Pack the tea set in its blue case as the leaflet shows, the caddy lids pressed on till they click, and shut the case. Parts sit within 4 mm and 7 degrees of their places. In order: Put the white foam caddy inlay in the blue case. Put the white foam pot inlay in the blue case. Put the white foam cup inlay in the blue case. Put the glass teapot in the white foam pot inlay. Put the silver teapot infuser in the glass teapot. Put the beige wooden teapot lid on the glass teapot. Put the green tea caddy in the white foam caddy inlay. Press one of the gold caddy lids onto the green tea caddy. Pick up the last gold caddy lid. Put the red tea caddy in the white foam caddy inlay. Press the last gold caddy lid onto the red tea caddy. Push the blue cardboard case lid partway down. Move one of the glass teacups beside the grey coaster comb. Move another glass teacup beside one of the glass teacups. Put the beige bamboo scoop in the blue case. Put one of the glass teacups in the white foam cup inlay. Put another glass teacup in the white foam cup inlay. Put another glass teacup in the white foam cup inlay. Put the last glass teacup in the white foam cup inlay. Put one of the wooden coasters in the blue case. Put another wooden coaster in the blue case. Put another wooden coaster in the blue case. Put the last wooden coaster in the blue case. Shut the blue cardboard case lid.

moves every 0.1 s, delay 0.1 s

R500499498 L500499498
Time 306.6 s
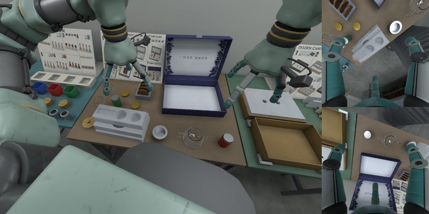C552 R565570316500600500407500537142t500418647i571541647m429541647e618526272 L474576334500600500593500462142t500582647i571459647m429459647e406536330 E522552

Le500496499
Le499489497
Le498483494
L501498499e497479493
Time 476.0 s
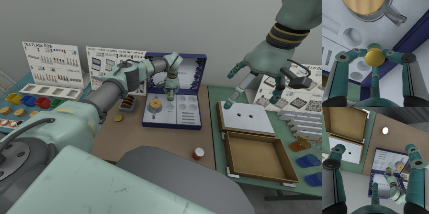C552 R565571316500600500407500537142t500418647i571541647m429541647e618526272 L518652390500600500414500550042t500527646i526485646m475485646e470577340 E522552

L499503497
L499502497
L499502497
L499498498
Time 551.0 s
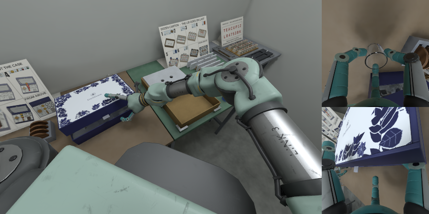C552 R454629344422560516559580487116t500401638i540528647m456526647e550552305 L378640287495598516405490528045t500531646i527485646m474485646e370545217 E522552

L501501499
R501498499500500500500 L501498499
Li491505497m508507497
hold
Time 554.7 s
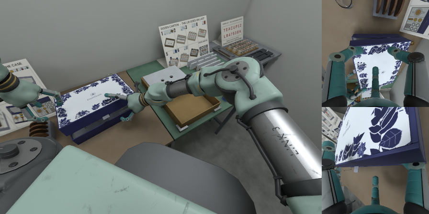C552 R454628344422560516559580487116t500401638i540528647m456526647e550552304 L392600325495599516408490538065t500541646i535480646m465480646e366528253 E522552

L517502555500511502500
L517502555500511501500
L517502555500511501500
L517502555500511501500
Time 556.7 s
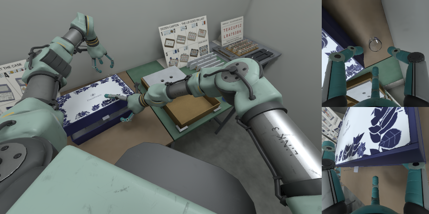C552 R454629343422560516559580487116t500401638i540528647m456526647e549552304 L417618415497599514441487580065t500541646i535480646m465480646e415563335 E522552

L500526500
L500514498501500500500
L500506497
hold
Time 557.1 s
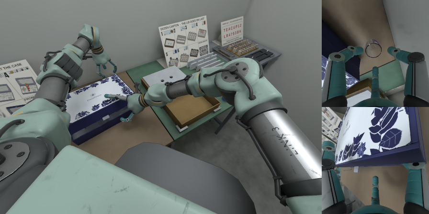C552 R454629343422560516559580487116t500401638i540528647m456526647e550552304 L417628417497599515441486580065t500541646i535480646m465480646e420567337 E522552

hold
hold
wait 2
L501497496
L501497495
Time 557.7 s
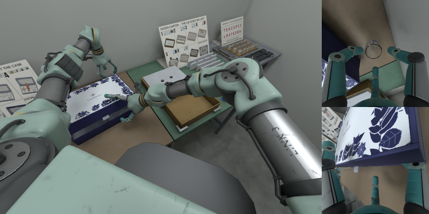C552 R454629343422560516559580487116t500401638i540528647m456526647e550552304 L417629417497599515441486580065t500541646i535480646m465480646e420567337 E522552

hold
L501498495
hold
hold
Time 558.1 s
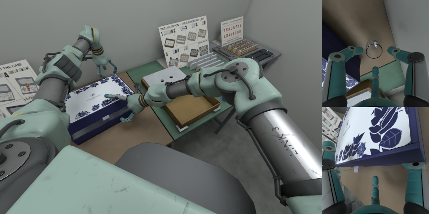C552 R454629343422560516559580487116t500401638i540528647m456526647e550552304 L417629416497599515442486580065t500541646i535480646m465480646e419568336 E522552

hold
L501501498
L502505499
L503510500
L503514500
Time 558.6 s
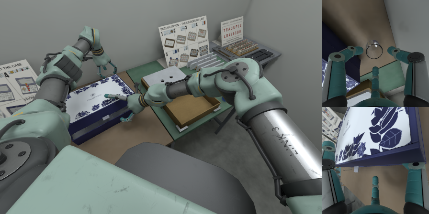C552 R454629343422560516559580487116t500401638i540528647m456526647e550552304 L417630416497599515441486580065t500541646i535480646m465480646e420568336 E522552

L503516499
L502517498500500501500
L502515497
L501513496
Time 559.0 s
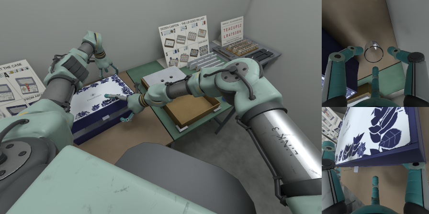C552 R454629343422560516559580487116t500401638i540528647m456526647e550552304 L418635417497599515441486580065t500541646i535480646m465480646e425569338 E522552

L501510496
L501507495
hold
hold
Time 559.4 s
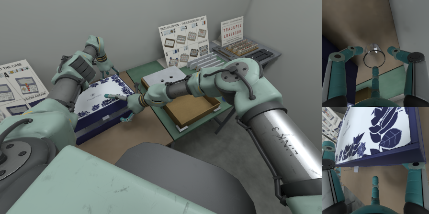C552 R454629343422560516559580487116t500401638i540528647m456526647e549552304 L418640418496599514442486580065t500541646i535480646m465480646e430570339 E522552

L501498495
hold
hold
hold
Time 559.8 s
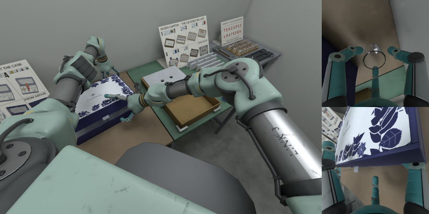C552 R454629343422560516559580487116t500401638i540528647m456526647e549552304 L418641418496599515442486580065t500541646i535480646m465480646e431570340 E522552

Lt500496500i496502500m504502500
hold
Lt500496500i496502500m504502500
Lt500496500i497502500m504502500
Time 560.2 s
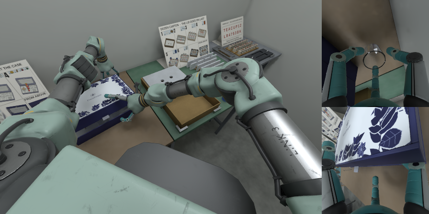C552 R454629343422560516559580487116t500401638i540528647m456526647e549552304 L418641418496599515442486580059t500537646i532481646m468482646e431570340 E522552

Lt500496500i497502500m504502500
Lt500496500i497502500m504502500
Lt500496500i497502500m504502500
Lt500496500i497502500m504502500
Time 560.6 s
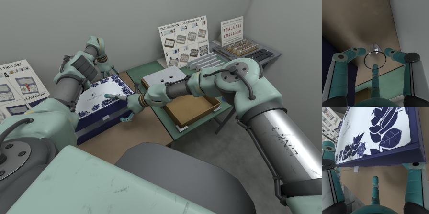C552 R454629343422560516559580487116t500401638i540528647m456526647e549552304 L418641418496599515442486580050t500533646i529483646m472484646e431570340 E522552

Lt500496500i500501500m504502500
Lt500499500i498501499m502501499
Lt500496499i493504498m506504498
Lt500493498i489506497m510506496
Lt500492497i489506496m511506496
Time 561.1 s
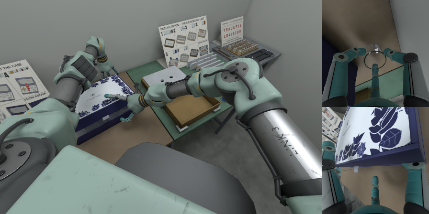C552 R454629343422560516559580487116t500401638i540528647m456526647e549552304 L418641418496599515442486580047t500531646i528484646m474485646e431570340 E522552

hold
Li490506497
hold
hold
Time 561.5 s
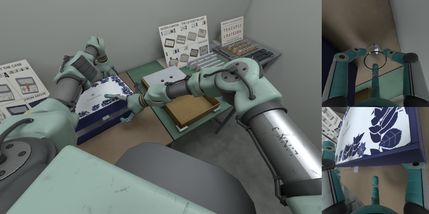C552 R454629343422560516559580487116t500401638i540528647m456526647e549552304 L418641418496599515442486580045t500530646i527484646m474485646e431570340 E522552

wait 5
L501486495
L501473495
L500457496e479491495
L500447495
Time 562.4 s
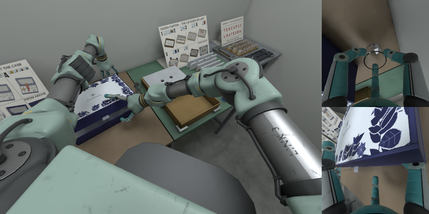C552 R454629343422560516559580487116t500401638i540528647m456526647e549552304 L418638418496599515442486580045t500530646i528484646m474485646e428570339 E522552

L500441494
L499439491
L497444481
L495450470
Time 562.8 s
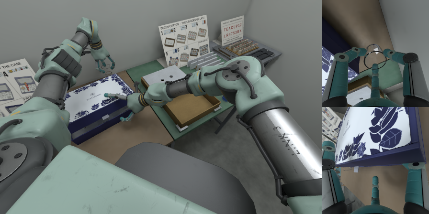C552 R454628343422560516559580487116t500401638i540528647m456526647e550551304 L417619417496599515442485580045t500530646i528484646m474485646e419563337 E522552

L492457461i489505496
L491462455
L488467451
L486473449
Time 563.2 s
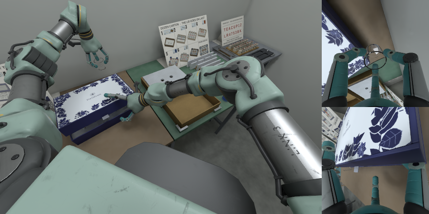C552 R454628343422560516559580487116t500401638i540528647m456526647e550551304 L415604407496599515442485580045t500530646i527484646m474485646e403558329 E522552

L482480447
L479487446
L477492445
L476495445
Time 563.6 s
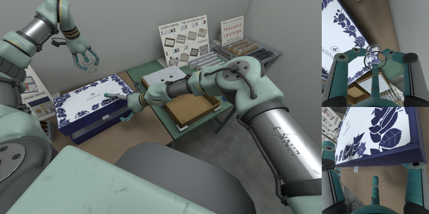C552 R454628343422560516558580487116t500401638i540528647m456526647e550551304 L409596390496599515442485580045t500530646i527484646m474485646e388556316 E522552

L477496446
L477496446
L477495446
L477495446e475475447
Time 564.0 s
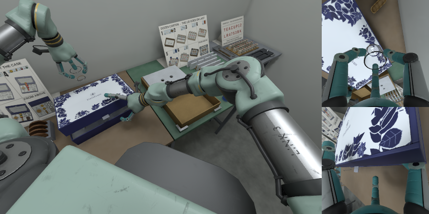C552 R454628343422560516559580487116t500401638i540528647m456526647e550551304 L401596372496599515442485580045t500530646i527484646m474485646e376552300 E522552

L476495446
L476495446
L476496446
L476496445
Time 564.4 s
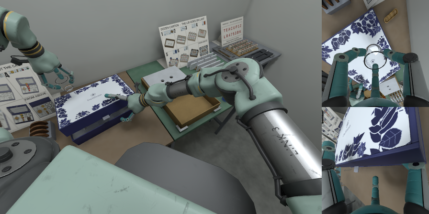C552 R454629343422560516558580487116t500401638i540528647m456526647e550552304 L393596355496599515442485580045t500530646i527484646m474485646e367545281 E522552

L477496445
L477496445
L477496446e498491442
L477496446
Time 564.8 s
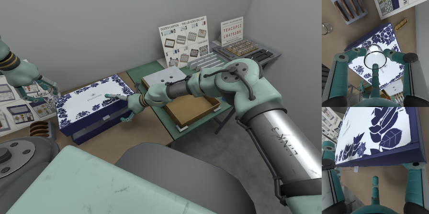C552 R454629343422560516559580487116t500401638i540528647m456526647e550553304 L385595337496599515442485580045t500530646i527484646m474485646e364538261 E522552

L477497446
L477497446
L477500447e510497445
L476504447
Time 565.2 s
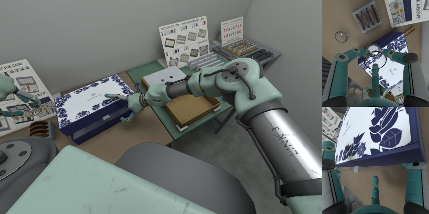C552 R454629344422560516559580487116t500401638i540528647m456526647e550552304 L377594319496599515442485580045t500530646i527484646m474485646e365535241 E522552

L475511449
L474517451
L474523453e513511459
L476525456i490507496m511505496
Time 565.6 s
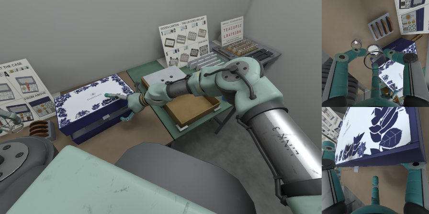C552 R454628344422560516559580487116t500401638i540528647m456526647e550552305 L369596304496599515442486580045t500530646i527484646m474485646e370535223 E522552

L482520466500500500500
L488514477
L493508485
L494506488
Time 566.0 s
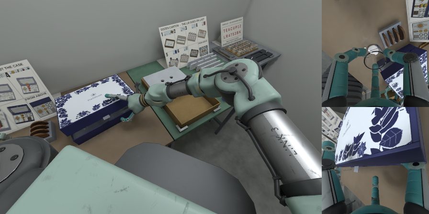C552 R454629344422560516559580487116t500401638i540528647m456526647e550553305 L361605291497599515442486580045t500530646i527484646m475485646e374539212 E522552

L495505489
L495505489
L496506489500501500500e504484500
L496506489e507448511
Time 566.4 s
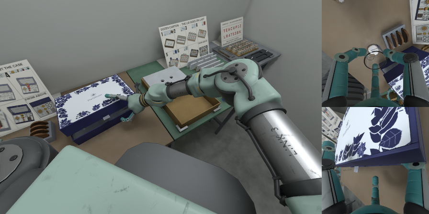C552 R454629344422560516559580487116t500401638i540528647m456526647e550553305 L359608287496599515442486580045t500530646i527484646m475485646e375540209 E522552

L493511486500500500500e508434519
L489521480e505456515
L488535478
L490548482
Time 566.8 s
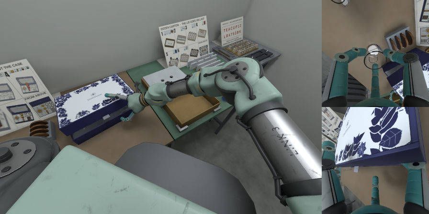C552 R454629344422560516558580487116t500401638i540528647m456526647e550552305 L357612283497599514442486580045t500530646i527484646m475485646e377523213 E522552

L495552489
L499550495e486526512
L501541498e487518516
L501531499
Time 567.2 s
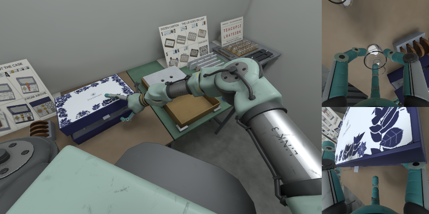C552 R454629344422560516559580487116t500401638i540528647m456526647e550552305 L354629279497599515442486580045t500530646i527484646m475485646e375530214 E522552

L501521499
hold
Li489505497m510505497
hold
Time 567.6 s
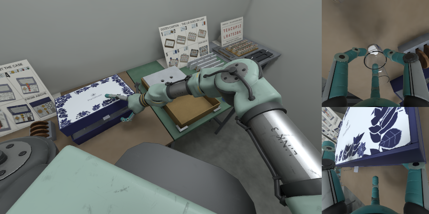C552 R454629344422560516559580487116t500401638i540528647m456526647e550553305 L354638279497599515442486580045t500530646i527484646m475485646e372535217 E522552

hold
hold
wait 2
L500499500
hold
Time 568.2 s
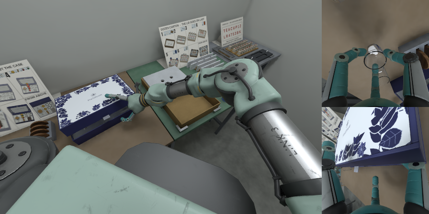C552 R454629344422560516559580487116t500401638i540528647m456526647e550553305 L354638279497599515442486580045t500530646i527484646m475485646e372535218 E522552

hold
L501499500
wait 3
L501500499
L501502498
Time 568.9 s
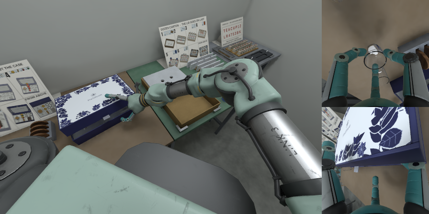C552 R454629344422560516559580487116t500401638i540528647m456526647e550553305 L354639279496599515442486580045t500530646i527484646m475485646e372535218 E522552

L501503498
L500503498
L500503499
L500503499
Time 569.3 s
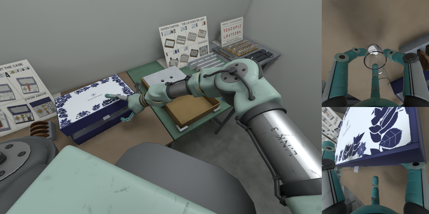C552 R454629344422560516559580487116t500401638i540528647m456526647e550553305 L354640279497599515442486580045t500530646i527484646m475485646e371536218 E522552

L501502499
L501502499
hold
L501498499
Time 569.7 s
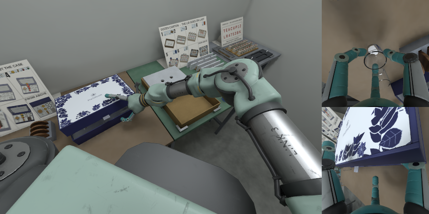C552 R454629344422560516559580487116t500401638i540528647m456526647e550553305 L354641279496599515442486580045t500530646i527484646m475485646e371537219 E522552

hold
hold
hold
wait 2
Lt500495499i491505497m508504498
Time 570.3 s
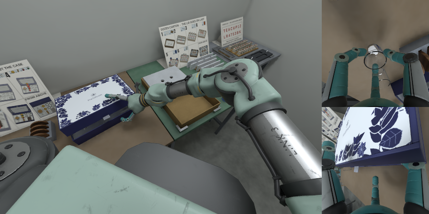C552 R454629344422560516559580487116t500401638i540528647m456526647e550553305 L354641279496599515442486580045t500530646i527484646m475485646e371536219 E522552

Lt500498499i496502499m504502499
Lt500501500i501500500m499500500
Lt500502500i502499500m499499500
Lt500503500i503498500m498498500
Lt500504500i503498500m497498500
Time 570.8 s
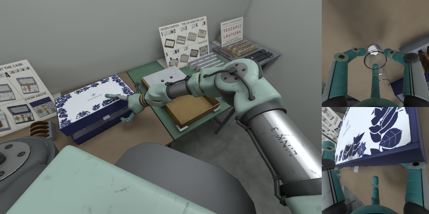C552 R454629344422560516559580487116t500401638i540528647m456526647e550553305 L354641279497599515442486580048t500531646i529483646m473485646e371536219 E522552

Lt500506500i504498500m494497500
Lm495497500
Li502499500m496498500
hold
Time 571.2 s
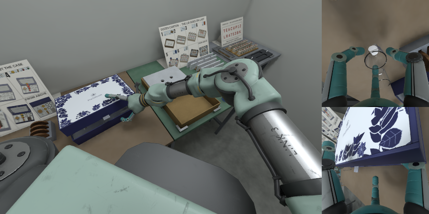C552 R454629344422560516559580487116t500401638i540528647m456526647e550553305 L354641279497599515442486580059t500537646i532481646m468482647e371536219 E522552

hold
Lt500501501
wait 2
L500488499
L500475499
L501459499
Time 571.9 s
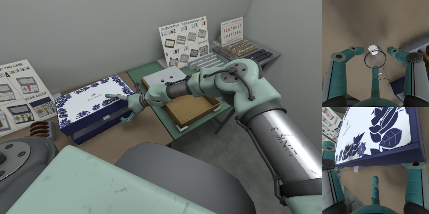C552 R454629344422560516559580487116t500401638i540528647m456526647e550553305 L354639279497599515442486580062t500539647i533481646m466481647e371536219 E522552

L503450501500502501500
L508448508500506501500
L514453518499511502500e506471508
L519462526498516502500
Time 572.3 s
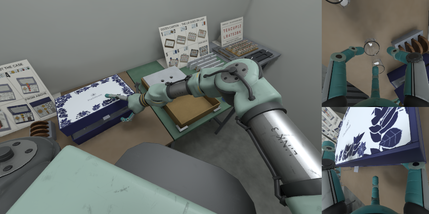C552 R454629344422560516558580487116t500401638i540528647m456526647e550553305 L355624281496599515445485582062t500539647i533481646m466481647e375526217 E522552

L523470532498520503500
L525475535498522503500
L526477536498522503500
L527478536498522503500
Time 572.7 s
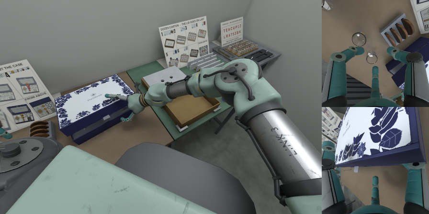C552 R454629344422560516559580487116t500401638i540528647m456526647e550553305 L363614292496599513465486593062t500539647i533481646m466481647e375518223 E522552

L526478536498522503500e494491533
L526479536498522504500
L524480536498522504500
L520484537498522503500
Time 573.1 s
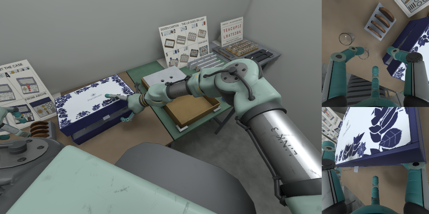C552 R454629344422560516559580487116t500401638i540528647m456526647e550553305 L371607304494599512491488599062t500539647i533481646m466481647e373514234 E522552

L515488539498523502500
L510493542498523502500
L506496543498522502500
L504497544498522502500
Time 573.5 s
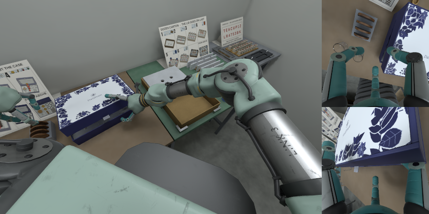C552 R454630344422560516559580487116t500401638i540528647m456526647e550553305 L376603318494599510518491598062t500539647i533481646m466481647e372512247 E522552

L504498544498522502500e495516544
L505498544498522502500
L505499544498522502500
L504499543498522502500
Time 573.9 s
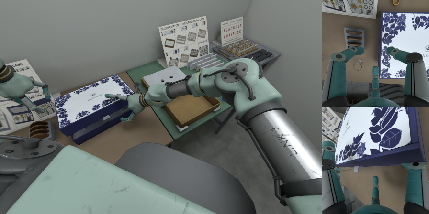C552 R454629344422560516559580487116t500401638i540528647m456526647e550553304 L377603331495599509539494592062t500539647i533481646m466481647e370516261 E522552

L504499544498523502500
L503499545498522502500
L501500547498521502500
L494502549499516502500
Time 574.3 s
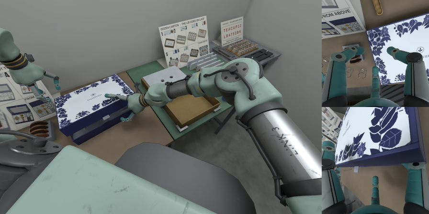C552 R454629343422560516559580487116t500401638i540528647m456526647e550552304 L378603348494600507564498577062t500539647i533481646m466481647e371522276 E522552

L487505549500511501500e503549542
L484506540500506501500e502555534
L485506529e502559528
L485505520e502565522
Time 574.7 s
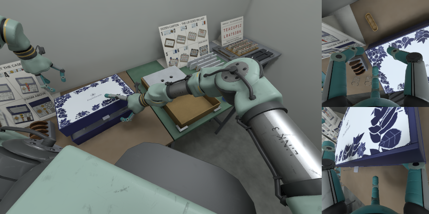C552 R454629343422560516559580487116t500401638i540528647m456526647e550552304 L374604364494600506574500567062t500539647i533481646m466481647e372535289 E522552

L487504517
L488505517501499500500
L489508523
L487510528
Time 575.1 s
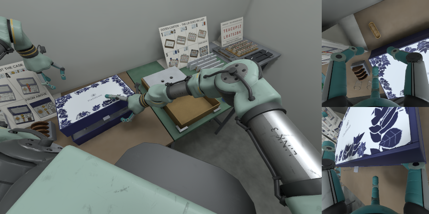C552 R454630343422560516559580487116t500401638i540528647m456526647e550553304 L369608372495600507574499568062t500539647i533481646m466481647e374557296 E522552

L487516528
L489529522e523516531
L491542514e517514520
L494550506e510514511
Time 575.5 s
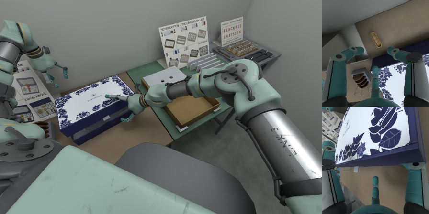C552 R454630343422560516559580487116t500401638i540528647m456526647e550553304 L365615380495600506574500567062t500539647i533481646m466481647e381565307 E522552

L496551501
L498549499
L499542498
L499532498
